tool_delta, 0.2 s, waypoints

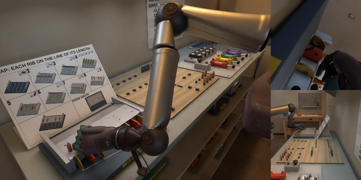R -177 375 437, -51 26 82, -85 -1 -52, 9, tips 17 30 106, 18 64 108, 6 44 73, -10 40 65, -21 38 58. Base. Camera 444, -3 46 89, 100 7 0

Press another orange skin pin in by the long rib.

R492500497500500500499t500500500i499500500m500500501r500500501l500501501 B500500500
